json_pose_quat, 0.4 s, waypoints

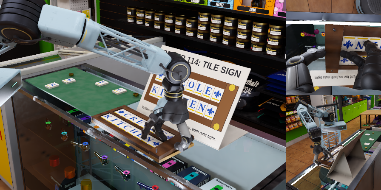R 823 -131 33, -1 5 -100, -73 69 4, 40, tips 0 -34 158, 30 100 174, 0 30 160, -30 106 171. Camera 817 -1238 678, -7 92 -39, 100 8 1
{"arm": {"position": [0.823, -0.131, 0.033], "rotation": [0.003, -0.396, 0.918, 0.024], "gripper": 0.040, "thumb": [0.000, -0.034, 0.158], "index": [0.030, 0.100, 0.174], "middle": [0.000, 0.030, 0.160], "ring": [-0.030, 0.106, 0.171]}}

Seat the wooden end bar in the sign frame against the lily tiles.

{"arm": {"position": [0.824, -0.131, 0.030], "rotation": [0.004, -0.395, 0.918, 0.023], "gripper": 0.055, "thumb": [0.000, -0.040, 0.161], "index": [0.030, 0.110, 0.168], "middle": [0.000, 0.038, 0.164], "ring": [-0.030, 0.115, 0.165]}}
